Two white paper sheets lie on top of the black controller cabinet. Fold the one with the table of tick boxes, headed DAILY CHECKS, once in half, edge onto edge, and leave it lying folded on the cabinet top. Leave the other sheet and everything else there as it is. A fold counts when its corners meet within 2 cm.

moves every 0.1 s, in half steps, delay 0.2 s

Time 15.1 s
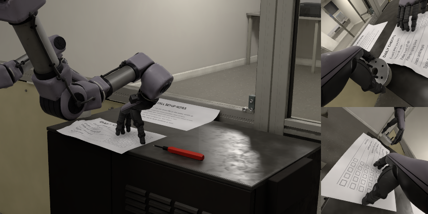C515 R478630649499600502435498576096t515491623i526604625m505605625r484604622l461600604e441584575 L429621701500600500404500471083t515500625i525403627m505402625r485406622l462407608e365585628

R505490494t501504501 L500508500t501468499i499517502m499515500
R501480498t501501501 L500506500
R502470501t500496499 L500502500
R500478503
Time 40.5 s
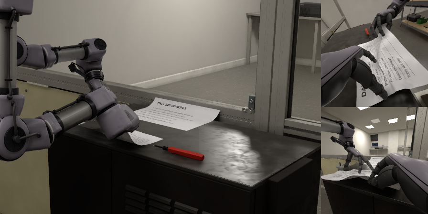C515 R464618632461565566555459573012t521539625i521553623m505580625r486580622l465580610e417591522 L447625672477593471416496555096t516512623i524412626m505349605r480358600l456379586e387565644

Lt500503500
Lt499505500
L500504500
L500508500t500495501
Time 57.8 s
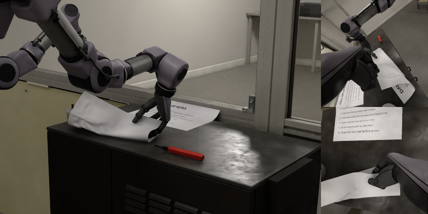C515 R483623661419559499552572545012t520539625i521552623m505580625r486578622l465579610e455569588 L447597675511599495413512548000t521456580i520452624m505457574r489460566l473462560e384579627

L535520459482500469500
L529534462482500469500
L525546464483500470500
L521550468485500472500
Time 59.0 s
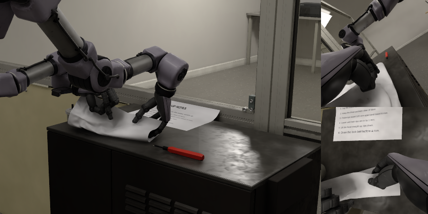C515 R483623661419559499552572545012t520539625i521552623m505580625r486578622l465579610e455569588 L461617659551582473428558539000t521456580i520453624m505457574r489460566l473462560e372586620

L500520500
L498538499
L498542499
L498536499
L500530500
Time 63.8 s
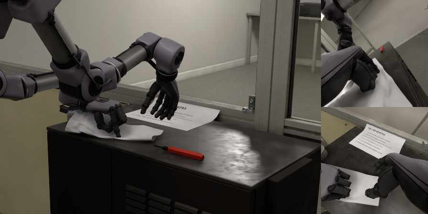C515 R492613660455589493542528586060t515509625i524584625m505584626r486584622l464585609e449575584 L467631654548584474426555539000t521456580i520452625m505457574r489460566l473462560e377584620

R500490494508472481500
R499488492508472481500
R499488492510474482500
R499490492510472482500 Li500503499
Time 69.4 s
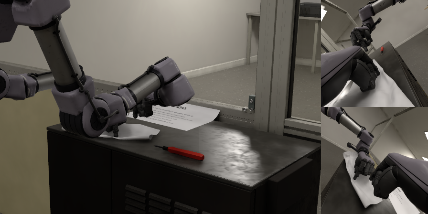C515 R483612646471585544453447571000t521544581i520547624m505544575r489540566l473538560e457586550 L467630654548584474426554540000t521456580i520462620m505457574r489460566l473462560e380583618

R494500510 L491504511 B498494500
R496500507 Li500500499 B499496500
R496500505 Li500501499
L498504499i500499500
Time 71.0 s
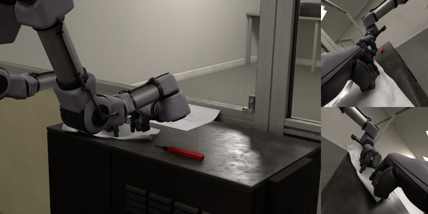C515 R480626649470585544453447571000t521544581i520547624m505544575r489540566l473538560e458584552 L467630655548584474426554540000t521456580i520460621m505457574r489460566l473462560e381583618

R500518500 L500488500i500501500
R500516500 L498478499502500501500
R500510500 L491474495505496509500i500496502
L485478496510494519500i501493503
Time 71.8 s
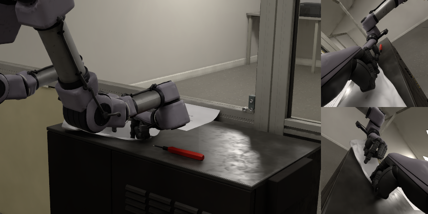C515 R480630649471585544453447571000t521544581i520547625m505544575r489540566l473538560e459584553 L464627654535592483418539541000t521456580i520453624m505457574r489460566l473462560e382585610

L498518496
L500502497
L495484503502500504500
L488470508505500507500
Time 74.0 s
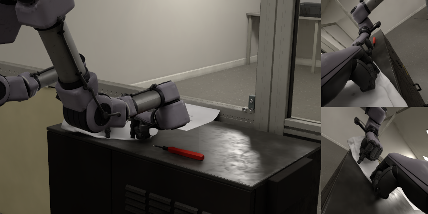C515 R480630649471585544453447571000t521544581i520548625m505544575r489540566l473538560e459584553 L459630653523597489413526543000t521456580i520453625m505457574r489460566l473462560e383586606

L481474505502500504500
Ri500498499 L466482506502500507500
L475500502502502507500
L491516498502502504500
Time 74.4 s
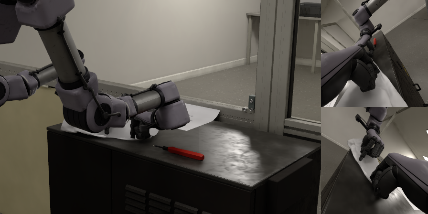C515 R480630649471585544453447571000t521544581i520548625m505544575r489540566l473538560e459584553 L456626654522597490413524543000t521456580i520453625m505457574r489460566l473462560e381586606

Ri500498499 L501524493
Ri500499500 L499522492502500501500
Ri500499500 L498514496
Ri500498500 L498504499
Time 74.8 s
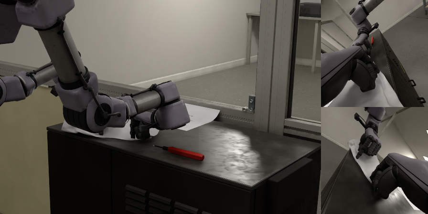C515 R480630649471585544453447571000t521544581i520547624m505544575r489540566l473538560e459584553 L454629653519598490413521544000t521456580i520453625m505457574r489460566l473462560e381587605

Ri500499500 L493486502500500503500
L486472507
L478470510502500504500
L473482511502500504500
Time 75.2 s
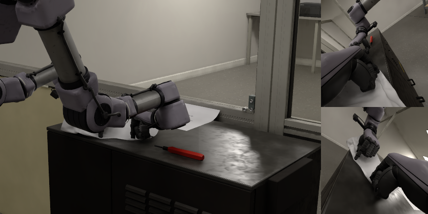C515 R480630649471585544453447571000t521544581i520546624m505544575r489540566l473538560e459584552 L453628653518598491412520544000t521456580i520453625m505457574r489460566l473462560e381587605

Ri500501500 L481502505502500504500
L494516498502500504500
L501522493
L501520493
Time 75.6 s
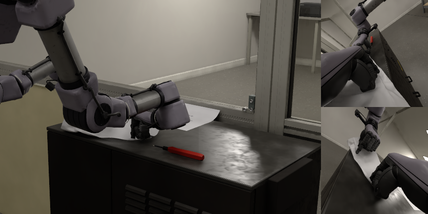C515 R480630649471585544453447571000t521544580i520545624m505544575r489540566l473538560e459584552 L448626655515599493412517544000t521456580i520453625m505457574r489460566l473462560e379587605

Ri500502501 L500516494
L500512497
hold
Ri500502501
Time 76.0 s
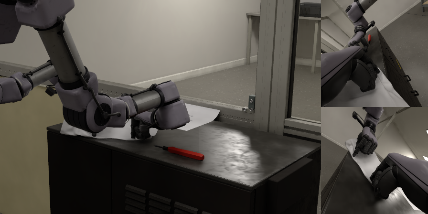C515 R480630649471585544453447571000t521544580i520546624m505544575r489540566l473538560e459584553 L448630654514599493412516544000t521456580i520453624m505457574r489460566l473462560e379588604

L498502499
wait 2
R498502499 L500502500
R500502494500504500500 L503502505500506500500
R501502490500510500500 L508502512500514500500
R502502488500514500500 L511502517500520500500i500498501
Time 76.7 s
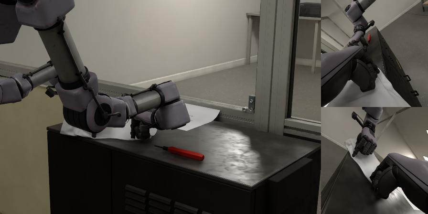C515 R480630649471585544453447571000t521544580i520547625m505544575r489540566l473538560e458584552 L448630654514599493412516544000t521456580i520454624m505457574r489460566l473462560e379587605

R503502487500514500500 L513502519502522501500
R504502485500516500500 L517502520502522501500i500497501
R504502483500518500500 L520502520500522500500i500497501
R503502484500516500500 L521502518500522500500i500496501
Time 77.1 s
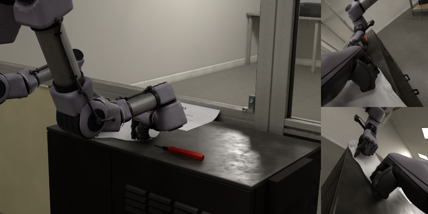C515 R481630647475585547460447575000t521544580i520548625m505544575r489540566l473538560e454587546 L451630658513599491419515557000t521456580i520454624m505457574r489460566l473462560e384583613

R502502486500514500500 L520502517500520500500
R503502490500512500500 L518502513500516500500
R502502491500508500500i500499500 L512500507500512500500
R501502496500504500500 L506500502i500495502
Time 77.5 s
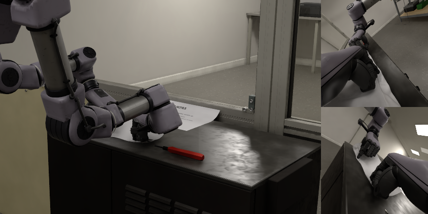C515 R482630644481585549469447579000t521544580i520548625m505544575r489540566l473538560e449590542 L455630661511599489429516569000t521456580i520455624m505457574r489460566l473462560e391576622

hold
Li500495502
hold
hold
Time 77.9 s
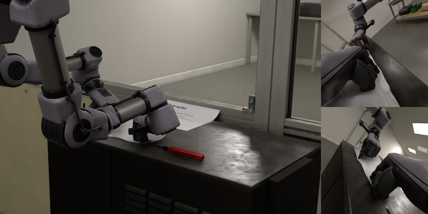C515 R483630643482585550472447580000t521544580i520548625m505544575r489540566l473538560e448590541 L456630662511599488432516571000t521456580i520452625m505457574r489460566l473462560e392575623

L498480499
L495458503
L487444513502496501500i500501500
Ri500498499 L479444522503490505500i500503499
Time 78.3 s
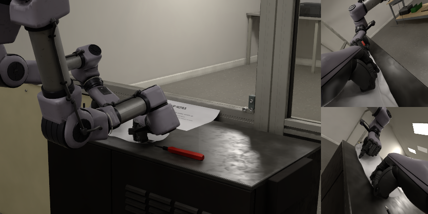C515 R483630643482585550472447580000t521544580i520548625m505544575r489540566l473538560e449590541 L456626662511599489432516571000t521456580i521449626m505457574r489460566l473462560e392575623

L470440532505482507500
L464440540506478508500i500502499
Ri500497499 L460440545507476511500
L461440543507476511500i500498501
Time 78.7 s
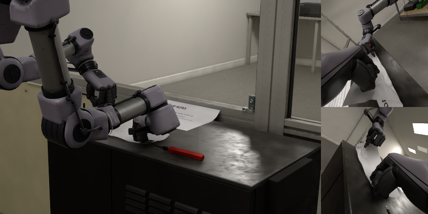C515 R483630643482585550472447580000t521544580i520547624m505544575r489540566l473538560e449590541 L450613669508600494423510563000t521456580i520454624m505457574r489460566l473462560e387577624

L464442540505478509500i500498501
R498502499i500499500 L466450534505482507500
L478466523503488505500
L490480512502494504500
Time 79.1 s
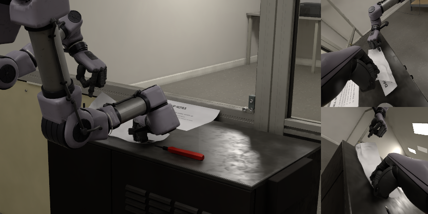C515 R483630643482585550472447580000t521544580i520546624m505544575r489540566l473538560e448590541 L442600678502600499413502550000t521456580i520453624m505457574r489460566l473462560e383577628

hold
hold
hold
hold
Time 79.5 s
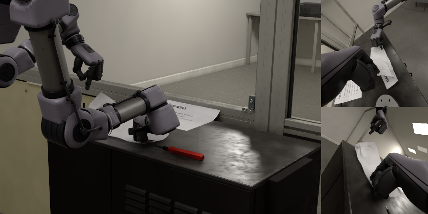C515 R483630643482585550472447580000t521544580i520547624m505544575r489540566l473538560e448590541 L440598680500600500412500548000t521456580i520453625m505457574r489460566l473462560e383576629

hold
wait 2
L483520517493496486500
L469540534486492473500
Ri500500499 L460550542483488467500
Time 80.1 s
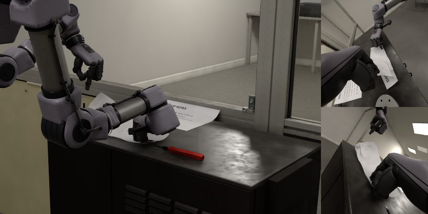C515 R483630643482585550472447580000t521544580i520547624m505544575r489540566l473538560e448590541 L441598680501600500412501548000t521456580i520453625m505457574r489460566l473462560e380576631

L468554535484488466500
L485560521487486466500
Ri500502501 L498568509487484466500
Ri500501500 L506566500488486471500
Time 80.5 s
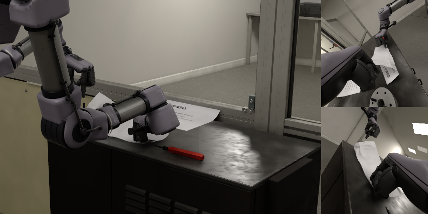C515 R483630643482585550472447580000t521544580i520545624m505544575r489540566l473538560e448590541 L435609687524596489412526539000t521456580i520453625m505457574r489460566l473462560e362578635

Ri500502501 L510562498491490477500
L516552493496494486500
L523538488
L520530488
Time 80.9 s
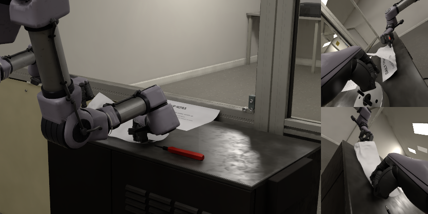C515 R483630643482585550472447580000t521544580i520547625m505544575r489540566l473538560e448590541 L437622687543589485416546528000t521456580i520453625m505457574r489460566l473462560e360579634

L512526492
L507524495
R500498500 L503524497
R503482500i500499500 L500522497498500499500
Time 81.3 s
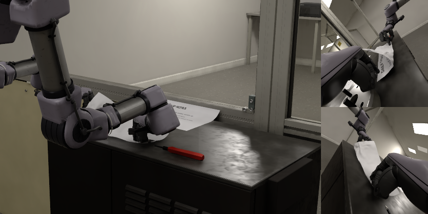C515 R483630643482585550472447580000t521544580i520548625m505544575r489540566l473538560e448590541 L441628685544589485416547528000t522455580i520453625m505457574r489460566l473462560e363579633

R506462500497498497500
R515454504490492494500
R522458508482486490500
R527462512478484486500
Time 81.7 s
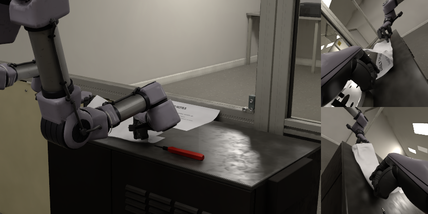C515 R484625643483586548470449581000t521544580i520546624m505544575r489540566l473538560e449589543 L441631685544588485416547528000t521456580i520453625m505457574r489460566l473462560e364579633

R527464512475482487500
R527464512475482487500
R529462512473480485500
R528464510473480485500
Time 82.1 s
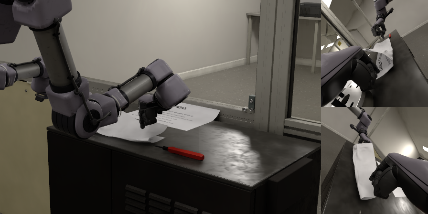C515 R489618644486594531456466583000t521544580i520546624m505544575r489540566l473538560e455584554 L441631685545588485416547528000t521456580i520452625m505457574r489460566l473462560e364579633

R527464512473482485500 Li500501500
R525464511476482485500
R524466509478484486500
R516478506484490491500
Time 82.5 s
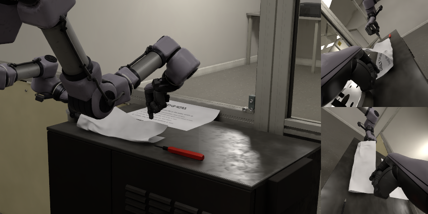C515 R495610646494599511442488580000t521544580i520546624m505544575r489540566l473538560e462575567 L441631685545588485416547528000t521456580i520453625m505457574r489460566l473462560e364579633

hold
hold
Lt499500501i500501500
hold
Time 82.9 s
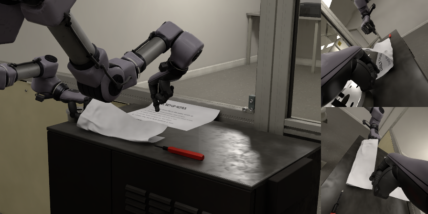C515 R498607646499600501436498577000t521544580i520546624m505544575r489540566l473538560e464570571 L441631685545588485416547528000t521456580i520453625m505457574r489460566l473462560e364579633

Rt500500503i500505502m500500501
Rt499498519i501516504m500501513 Lt500500499
Rt497479539i503536505m500511534
Rt495456539i504546501m500541546
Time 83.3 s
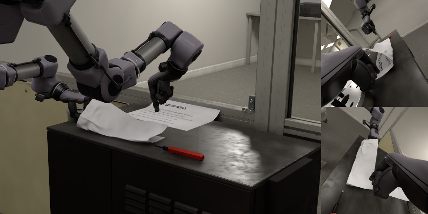C515 R498607647499600501436498577000t521544583i521549625m505543576r489540566l473538560e464571571 L441631685545588485416547528000t521456581i520453624m505457574r489460566l473462560e364579633

Rt496448522i504541496m500555534
Rt498466504m500548514
Rt499484498i501511497m500526502
hold
